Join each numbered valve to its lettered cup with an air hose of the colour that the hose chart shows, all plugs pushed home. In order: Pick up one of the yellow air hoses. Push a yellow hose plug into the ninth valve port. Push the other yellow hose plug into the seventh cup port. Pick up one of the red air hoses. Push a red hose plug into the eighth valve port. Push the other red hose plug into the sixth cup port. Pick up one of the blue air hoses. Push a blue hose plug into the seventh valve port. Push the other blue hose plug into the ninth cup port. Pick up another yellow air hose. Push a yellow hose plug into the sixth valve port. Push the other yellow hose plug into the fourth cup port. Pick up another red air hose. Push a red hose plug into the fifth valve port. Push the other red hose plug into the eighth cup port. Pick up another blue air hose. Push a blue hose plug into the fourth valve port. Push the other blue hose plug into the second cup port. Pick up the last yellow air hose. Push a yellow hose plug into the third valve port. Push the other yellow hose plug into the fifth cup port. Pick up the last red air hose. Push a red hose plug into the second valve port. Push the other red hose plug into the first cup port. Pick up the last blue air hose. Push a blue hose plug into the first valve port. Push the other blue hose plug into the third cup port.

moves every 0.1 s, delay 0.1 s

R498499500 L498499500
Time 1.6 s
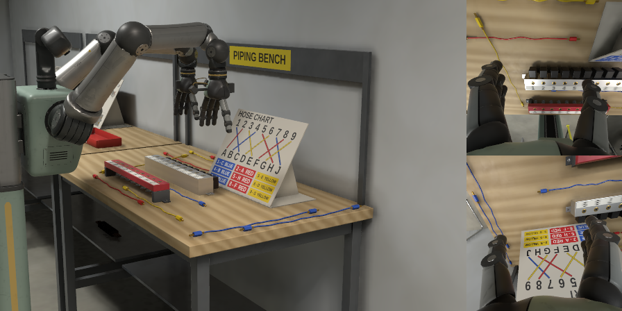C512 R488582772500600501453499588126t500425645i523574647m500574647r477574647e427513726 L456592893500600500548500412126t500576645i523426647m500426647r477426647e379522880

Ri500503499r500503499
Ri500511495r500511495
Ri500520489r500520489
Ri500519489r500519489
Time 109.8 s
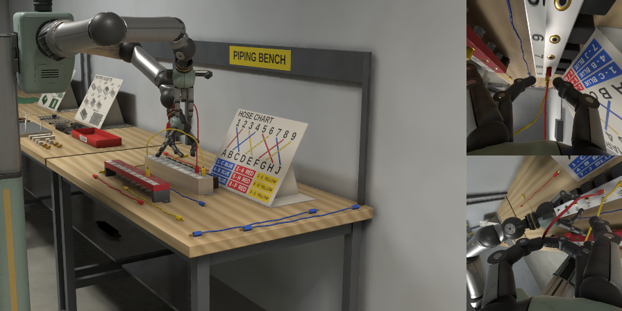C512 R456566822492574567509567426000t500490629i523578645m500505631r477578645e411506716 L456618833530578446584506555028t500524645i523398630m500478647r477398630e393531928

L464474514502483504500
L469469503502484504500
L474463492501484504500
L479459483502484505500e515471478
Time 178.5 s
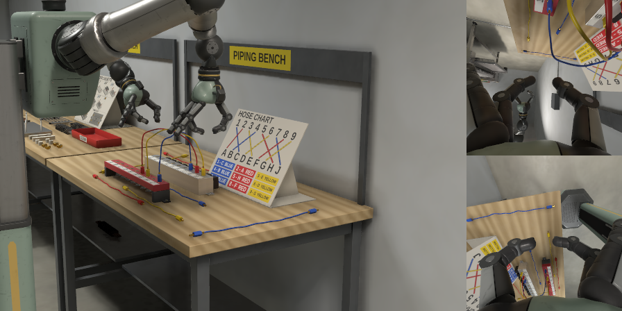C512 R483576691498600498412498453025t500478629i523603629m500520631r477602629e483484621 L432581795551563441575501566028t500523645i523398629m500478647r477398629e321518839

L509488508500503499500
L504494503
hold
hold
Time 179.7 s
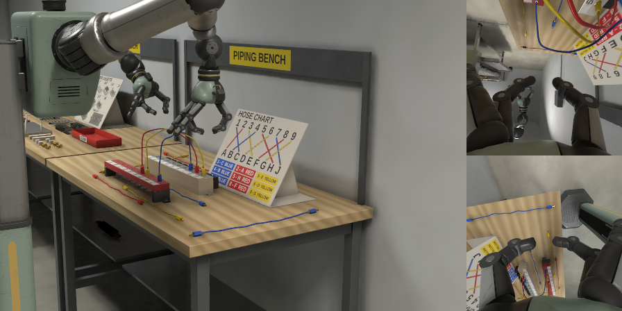C512 R483575691498600499412498453025t500478629i523603629m500520631r477602629e483484621 L437576799549562438579500562028t500523645i523398629m500478647r477398629e326518841

B500503500
B500511502
R499499500 B499522503
B498533505
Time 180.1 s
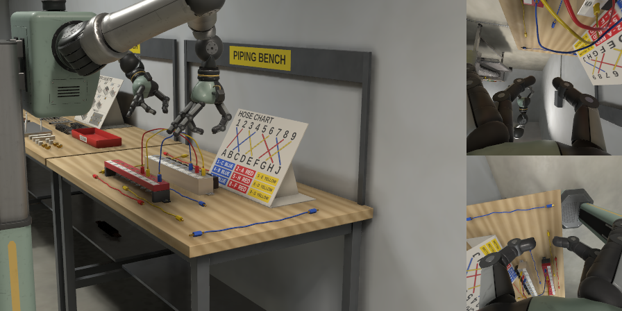C512 R482576693498600499412498453025t500478629i523603629m500520631r477602629e483484623 L436575801549562439578500562028t500523645i523398629m500478647r477398629e325518843

B498543507
L496500505 B498551508
B497557508
B497559509
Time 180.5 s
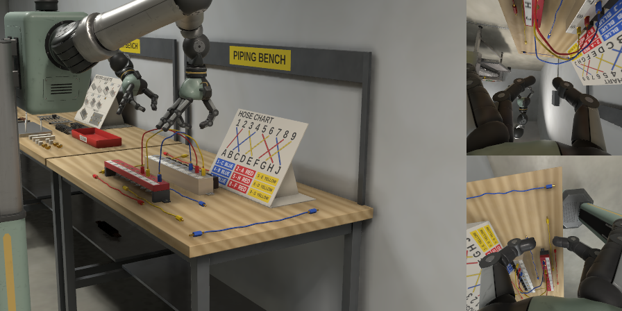C512 R470575717498600498413498451025t500478629i523603629m500520631r477602629e472484647 L421576824550562440577500564028t500523645i523398629m500478647r477398629e309518863

B497560510
B497559509
B497555508
B497547507
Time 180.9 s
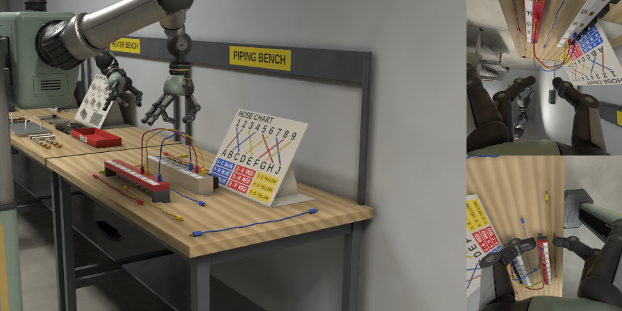C512 R458575739498600498414498449025t500478629i523603629m500520631r477602629e463484666 L406576845552562441575500566028t500523645i523398629m500478647r477398629e295518878

L500499497500500500500 B498540507
B499530505
B499518503
B499507501
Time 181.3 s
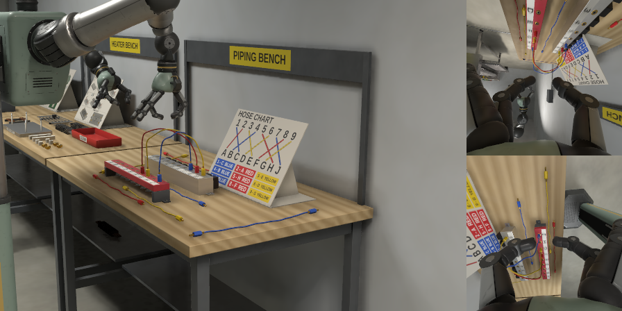C512 R448575754498600498415498447025t500478629i523603629m500520631r477602629e454484683 L395576860553561441574500567028t500523645i523398629m500478647r477398629e283518892

hold
hold
hold
hold
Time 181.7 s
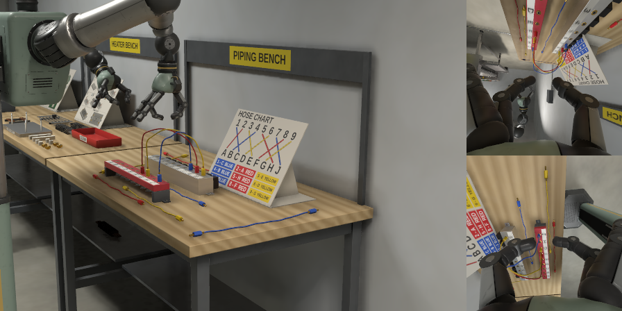C512 R449576753498600499415498447025t500478629i523603629m500520631r477602629e453484684 L396575859553562442574500567028t500523645i523398629m500478647r477398629e281518894

hold
hold
hold
hold
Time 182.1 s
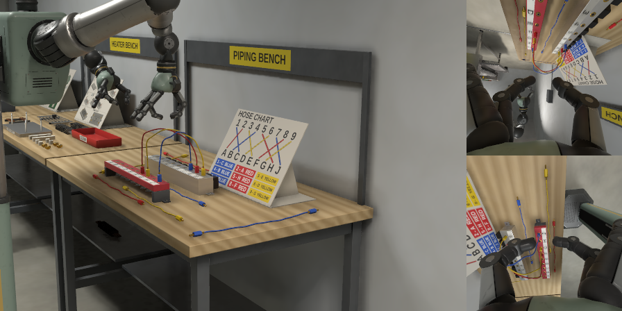C512 R448575755498600498415498447025t500478629i523603629m500520631r477602629e453484685 L395576860553562442574500567028t500523645i523398629m500478647r477398629e281518894

R501505496
R501511493
R502519490
R503528486
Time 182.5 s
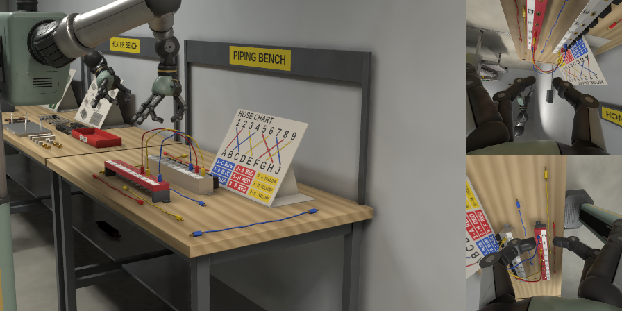C512 R449580752498600498415497447025t500478629i523603629m500520631r477602629e454487683 L395576860553562442574500567028t500523645i523398629m500478647r477398629e281518894

R505536482
R506541479
R507543478e501522488
R506543478e500522488
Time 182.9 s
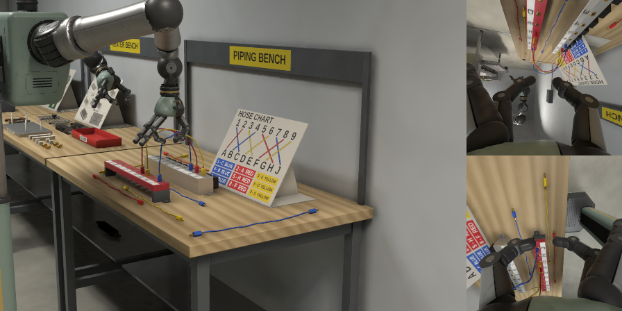C512 R451595745498600498415497447025t500478629i523603629m500520631r477602629e455495679 L395576859553562442574500567028t500523645i523398629m500478647r477398629e281518894

R505541479e499529485
R506542480e498535484
R506543479e496535484
R506541479e495531487
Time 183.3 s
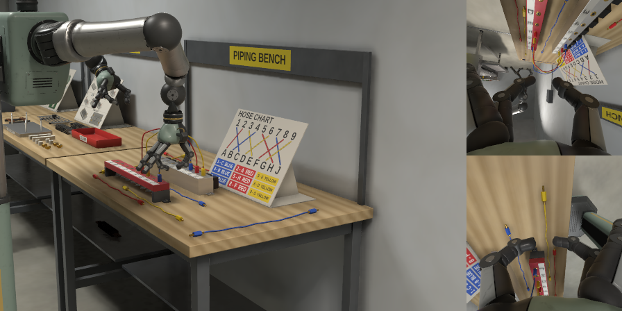C512 R454614737498600498415497447025t500478629i523603629m500520631r477602629e454507673 L395576859553562442574500567028t500523645i523398629m500478647r477398629e281518894

R505537481
R504532484
R502522489
R501513492
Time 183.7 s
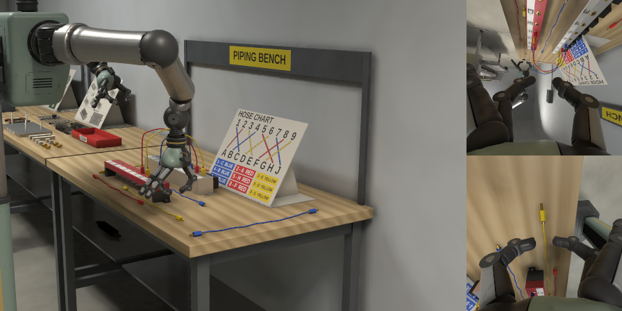C512 R457630729498600498415497447025t500478629i523603629m500520631r477602629e452518669 L395576859553562442574500567028t500523645i523398629m500478647r477398629e281518894

R500506496
hold
hold
hold
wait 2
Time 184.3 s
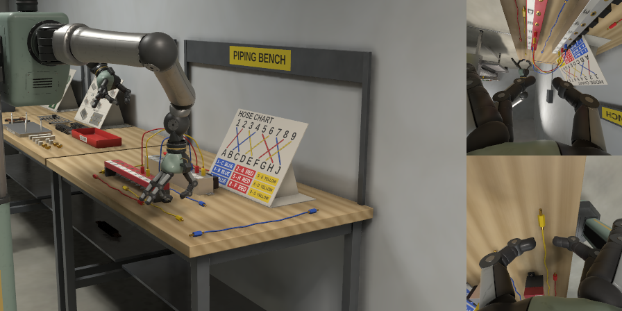C512 R457633728498600499415498447025t500478629i523603629m500520631r477602629e452519668 L395576859553562442574500567028t500523645i523398629m500478647r477398629e281518894

hold
hold
hold
R499499500
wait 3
R497502505t500501500m500499500
R493505511t500503499i500497502m500496498r500498502
R488509520t500501500i500500501m500498500r500501500
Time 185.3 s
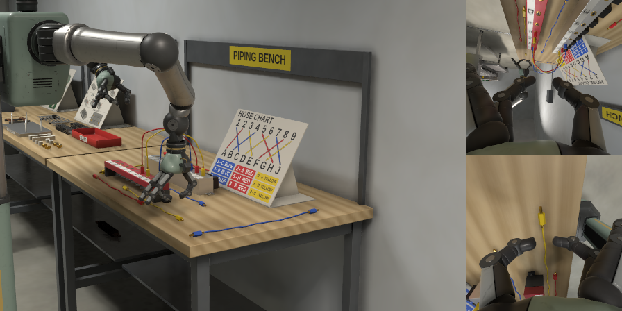C512 R456633730498600499415498447024t500478629i523602629m500520631r477602629e453519669 L395576859553562442574500567028t500523645i523398629m500478647r477398629e281518894

R483514529t500501499m500498499r500499500
R479518536t500503499i500498502m500496499r500498502
R478519538t500499500i500501499m500499500r500501499
R480519534t500500501m500501501r500504496
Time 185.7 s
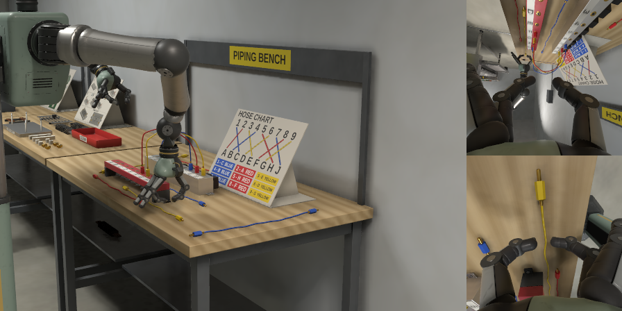C512 R449640743498600498415497447018t500480628i523601631m500516630r477599632e459524682 L395576859553562442574500567028t500523645i523398629m500478647r477398629e281518894

R484518526r500503497
R490515515r500503497
R495512506t500502500m500498500
R498508501t500505500m500495500r500503497
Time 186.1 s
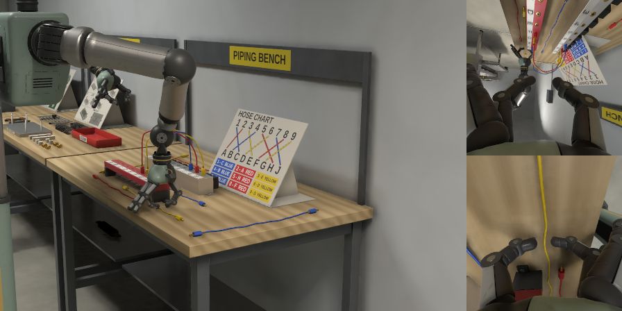C512 R443648753498600498415497447020t500480629i523602629m500517631r477600632e462531697 L395576860553562442574500567028t500523645i523398629m500478647r477398629e281518894

R499505500t500506500
Rt500504500m500495500
Rt500503501m500495501
Rt500502501
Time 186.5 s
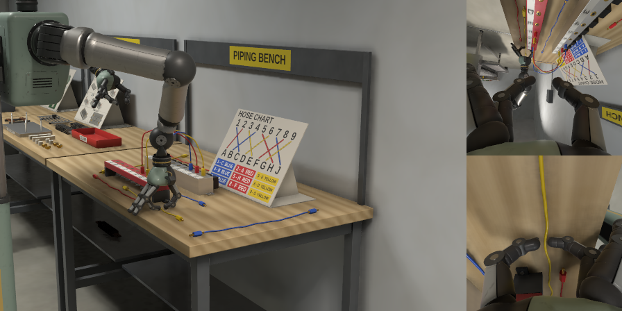C512 R443649754498600499415498447009t500485628i523602629m500512630r477599632e462532698 L395576859553562442574500567028t500523645i523398629m500478647r477398629e281518894

R499502497500501501500t500502501m500496501
Rt500503501m500495501
Rt500504500m500495500
Rm500495500
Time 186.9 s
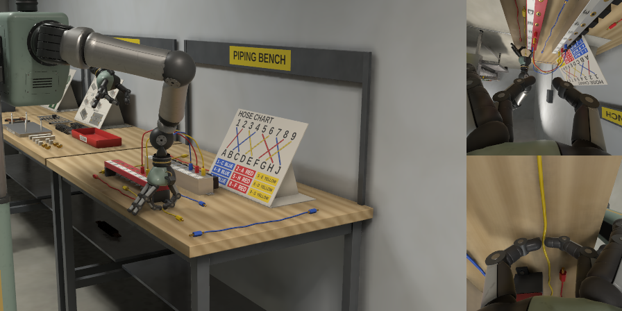C512 R443649754498600499415498448000t500488628i523602629m500506630r477599632e462532698 L395576860553562442574500567028t500523645i523398629m500478647r477398629e281518894

Rt500504501m500495501
hold
Rt500501500m500499499
R500501498t500503498i500498502m500495497r500502498
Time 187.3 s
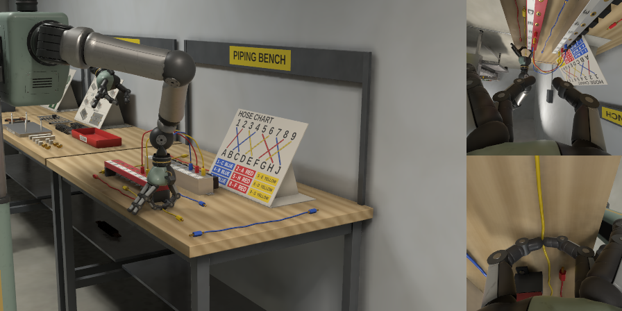C512 R443649754498600499415498448000t500489629i523602629m500505632r477599632e462532697 L395576860553562442574500567028t500523645i523398629m500478647r477398629e281518894

R499498498t500504497i500495504m500492495r500498502
R498488499i500494505r500495504
R497477502i500494505r500494505
R495466505i500494505r500494504
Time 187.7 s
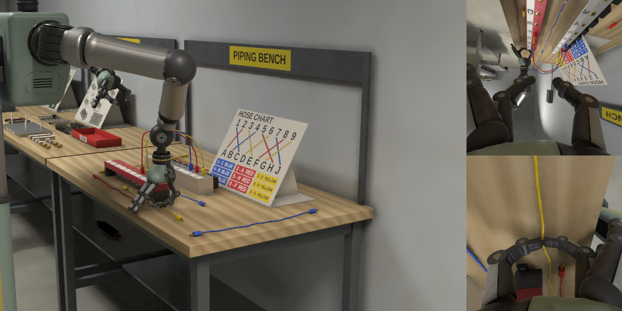C512 R443645754498600499415497448000t500489629i523598633m500505631r477595635e462531697 L395576860553562442574500567028t500523645i523398629m500478647r477398629e281518894

R493459507i500493505r500495503
R492454509i500493504r500497502e503475506
R491452510i500493504e503474508
R489452514500499500500i500493504e504474512
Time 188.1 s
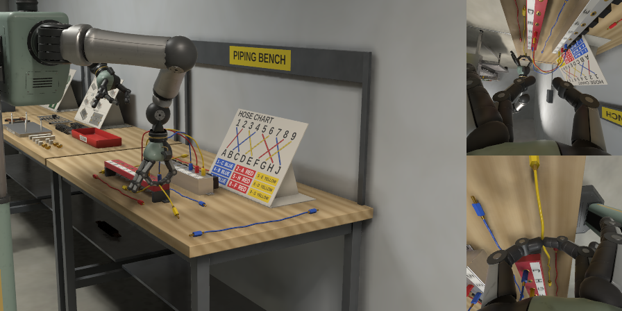C512 R440627758498600499415498448000t500489629i523589639m500505631r477586642e463522697 L395576859553562442574500567028t500523645i523398629m500478647r477398629e281518894

R487455517i500493504e503475517
R485457522500500500500i500494503e502467528
R482459525i500494503e500463534
R480461528500501500500i500495503e497460536
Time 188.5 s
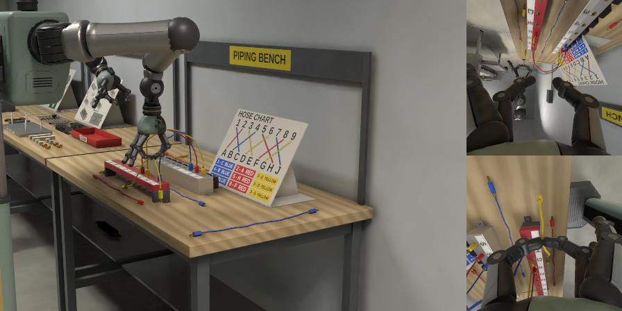C512 R434608766498600499415498448000t500489629i523582643m500505631r477586642e464510704 L395576859553562442574500567028t500523645i523398629m500478647r477398629e281518894

R479465530500502500500e494463538
R478469532500503500500i500498501m500493496e492470540
R476472534500504500500
R474475536501506500500e486477542
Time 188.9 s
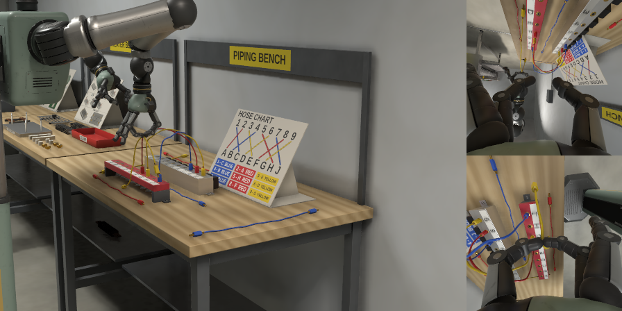C512 R425593780499600499413499451000t500489629i523578645m500505631r477586642e462494721 L395576860553562442574500567028t500523645i523398629m500478647r477398629e281518894

R473478537501507500500e481473543
R472479537500507500500e480479542
R472481536500508500500e481488540
R474483532501508500500e483492533
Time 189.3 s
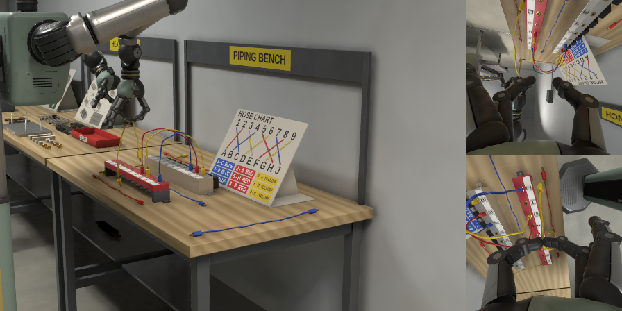C512 R413583797500600499408499460000t500489629i523577645m500505631r477586642e454484740 L395576860553562442574500567028t500523645i523398629m500478647r477398629e281518894

R478486527501508500500
R484490519501506500500
R490494511501504500500
R495497504
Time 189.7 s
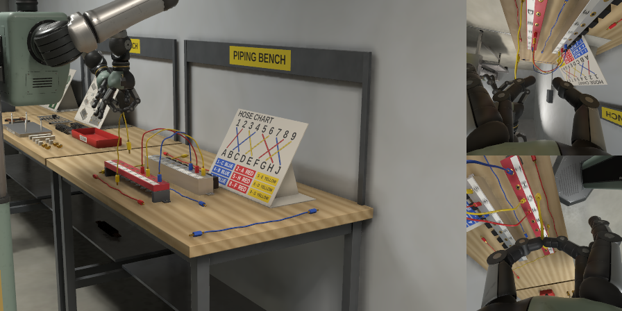C512 R405578808500600500405500470000t500489629i523577645m500505631r477586642e447481752 L395576860553562442574500567028t500523645i523398629m500478647r477398629e281518894

hold
R500499498
hold
hold
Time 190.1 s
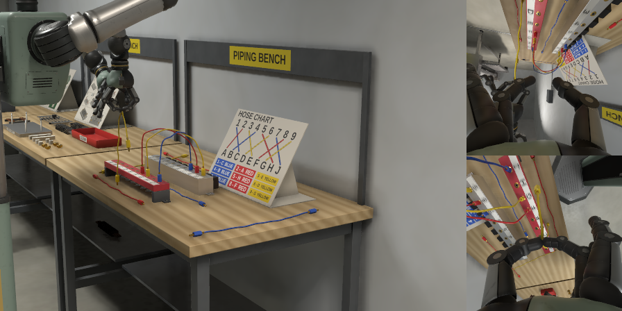C512 R404578809500600500404500471000t500489629i523577645m500505631r477586642e446481753 L395576860553562442574500567028t500523645i523398629m500478647r477398629e281518894

hold
R500499498500501500500
hold
R500500498500500500500
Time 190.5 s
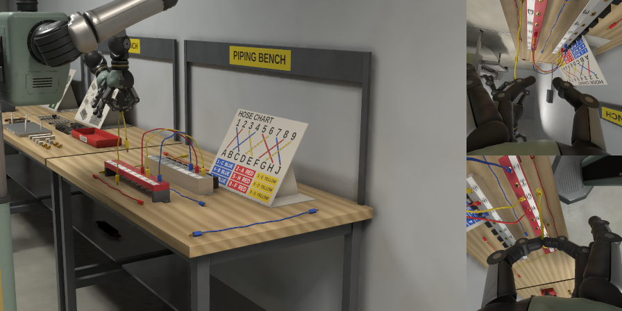C512 R404578809500600500404500472000t500489629i523577645m500505631r477586642e447481753 L395576860553562442574500567028t500523645i523398629m500478647r477398629e281518894

hold
hold
R499499498
hold
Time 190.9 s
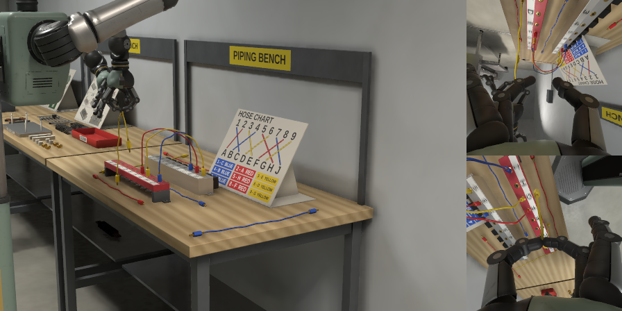C512 R404578809500600500404500471000t500489629i523577645m500505631r477586642e447481753 L395576860553562442574500567028t500523645i523398629m500478647r477398629e281518894

hold
R500499498
hold
hold
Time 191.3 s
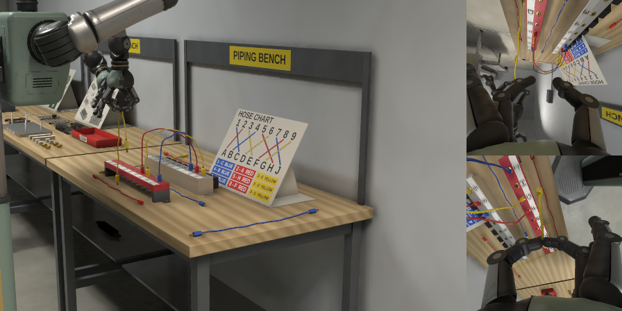C512 R404578809500600500404500471000t500489629i523577645m500505631r477586642e447481753 L395576860553562442574500567028t500523645i523398629m500478647r477398629e281518894

hold
hold
R497499501
R495499505
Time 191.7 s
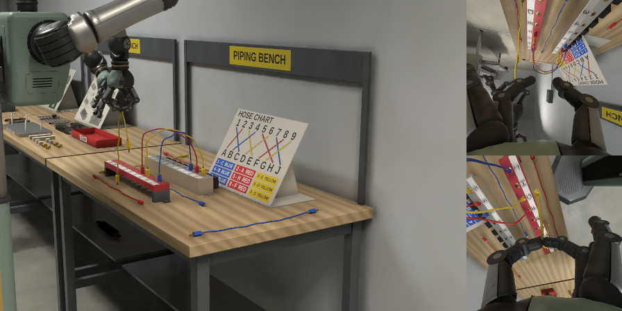C512 R404578809500600500404500471000t500489629i523577645m500505631r477586642e447481753 L395576860553562442574500567028t500523645i523398629m500478647r477398629e281518894

R492499508
R490498510
R490498511
R490498511
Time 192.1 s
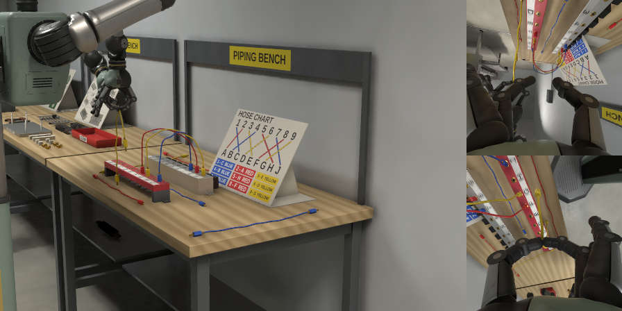C512 R401578813500600500404500471000t500489629i523577645m500505631r477586642e444481757 L395576860553562442574500567028t500523645i523398629m500478647r477398629e281518894

R492498509
R494498506
R497497502
R499496499
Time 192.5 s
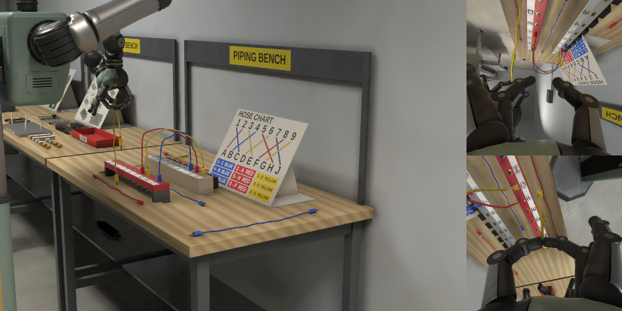C512 R398577817500600500404500471000t500489629i523577645m500505631r477586642e441481762 L395576860553562442574500567028t500523645i523398629m500478647r477398629e281518894

R500494498
R500491498e497492498
R499487498e493484496
R499484498500501500500e491479494
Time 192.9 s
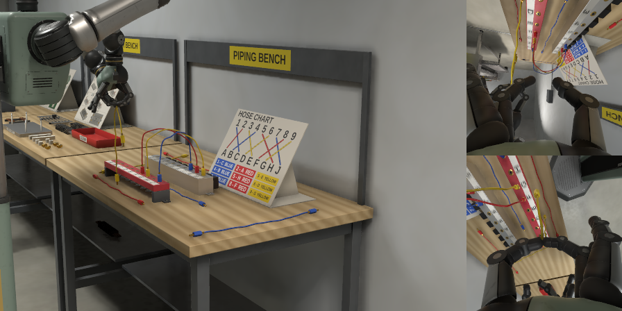C512 R398574817500600500404500471000t500489629i523577645m500505631r477586642e440479761 L395576860553562442574500567028t500523645i523398629m500478647r477398629e281518894

R499479497500503500500e493482493
R499474498500504501500e496485492
R499469498500505501500
R499465498500507502500
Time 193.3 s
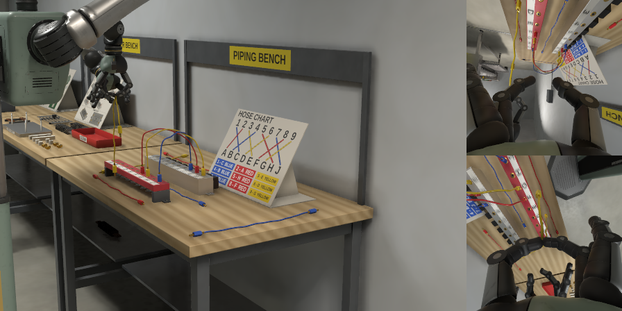C512 R397564817500600500403500476000t500489629i523577645m500505631r477586642e438471758 L395576860553562442574500567028t500523645i523398629m500478647r477398629e281518894

R499462497499509502500e490477486
R500462498499511503500e488474484 L500500498
R503464499499513504500 L503502498501501500500
R506467500500514505500 L509507497502504501500
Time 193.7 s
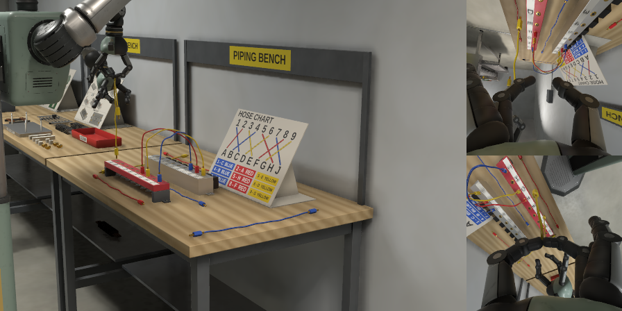C512 R397548817496600500401496490000t500489629i523577645m500505631r477586642e434462751 L395576860553562442574500567028t500523645i523398629m500478647r477398629e281518894

R510471501500515506500e499491486 L518515497504507503500
R512474502500516506500e497489485 L527522496506509504500
R515479503501517507500e503496487 L532527494506510504500
R516484503501517507500 L535530493506510504500
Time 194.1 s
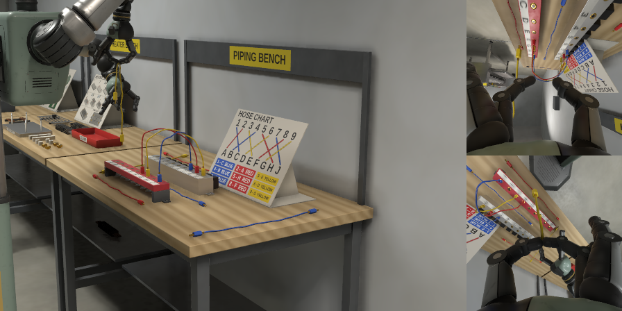C512 R401536818487599502402487514000t500489629i523577645m500505631r477586642e434457744 L404584859543567440581499558028t500523645i523398629m500478647r477398629e295520898

R519490504502517508500 L537532493506509504500
R521495506503517508500 L537532493506508503500
R524499506503516508500 L537531492505506502500
R526501507504516507500 L538530491504504501500
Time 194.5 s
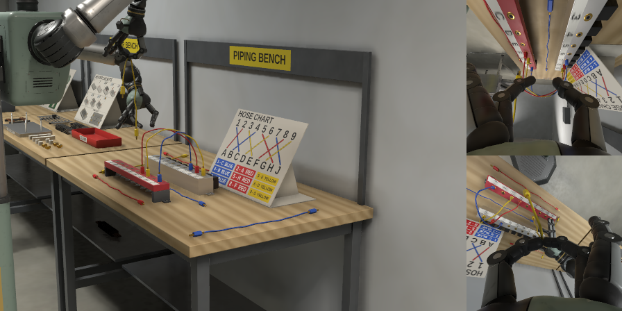C512 R412533822476596511413473540000t500489629i523577645m500505631r477586642e442463738 L422601856530575441589500545028t500523645i523398629m500478647r477398629e327526899

R526503508505517507500 L539527490503503501500
R526503508505517508500 L539525488
R527503508506517508500 L537521488501500500500
R527503508507517507500 L532517489501500500500
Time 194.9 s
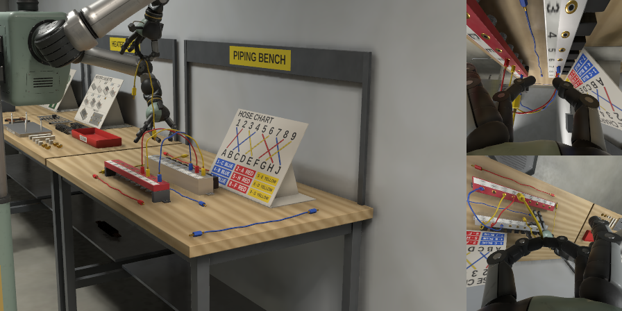C512 R422534826470592523427462556000t500489629i523577645m500505631r477586642e448469733 L437611853527576441591500542028t500523645i523398629m500478647r477398629e343530895

R525504508507516507500 L522511492
R522505508508516507500 L513506495
R518507508508516506500 L505502498
R515509507509516505500
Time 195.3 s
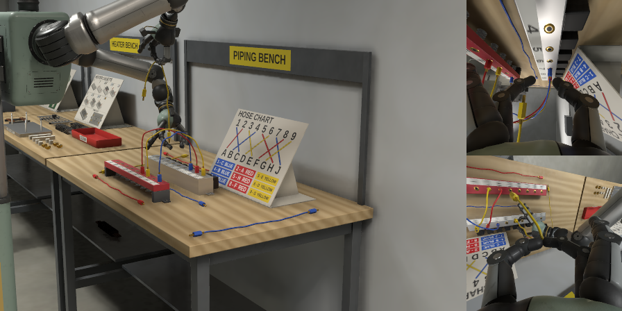C512 R433536831468586541447448567000t500489629i523577645m500505631r477586642e456479726 L446616850527577442591500542028t500523645i523398629m500478647r477398629e355533890

R513511507509516505500
R511514506509516505500 L499499499
R509516506509515504500
R507517505509513503500
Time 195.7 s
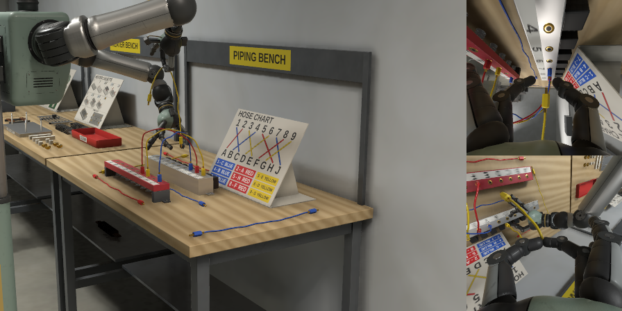C512 R439542835474577558468436570000t500489629i523577645m500504631r477586642e461491718 L446616850527577442591500542028t500523645i523398629m500478647r477398629e355533889

R503518504508511503500
R500519502507510502500
R498518501506509501500
R498517501506507501500
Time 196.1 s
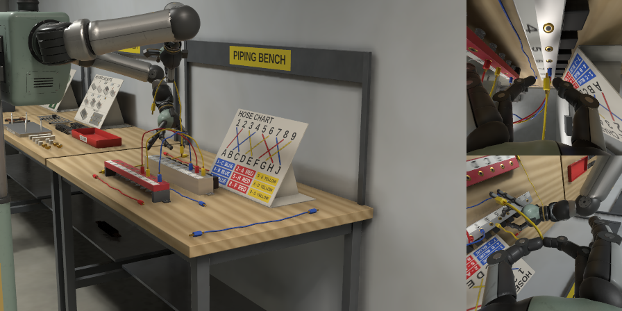C512 R441550837482569570482428567000t500489629i523577645m500504631r477586642e463501712 L446616850527577442591500542028t500523645i523398629m500478647r477398629e355533889

R498517501505505501500
R499515500503504501500
R499512500e501507499
R499509500501501500500e500502501
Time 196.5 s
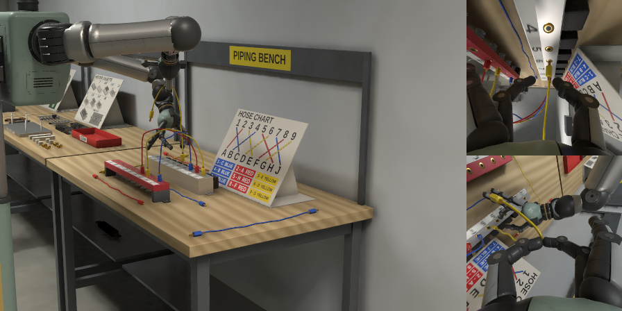C512 R441557838486564575489424563000t500489629i523577645m500504631r477586642e464509709 L446616850527577442591500542028t500523645i523398629m500478647r477398629e355533889

R498507499e500503501
R498505499e500504502
R499504499e500504502 Le505496499
R499502499e500502503
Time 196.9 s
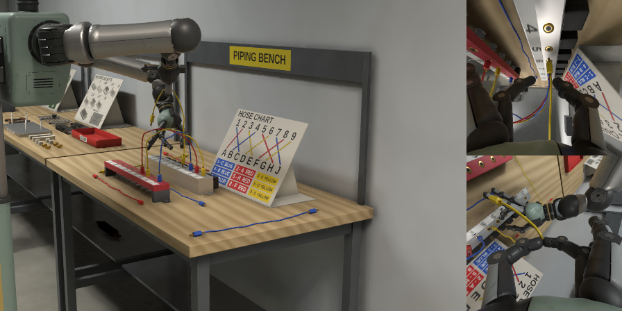C512 R441560838486564576489423563000t500489629i523577645m500504631r477586642e464510709 L446616850527577442591500542028t500523645i523398629m500478647r477398629e355534889

Re500503503
hold
hold
hold
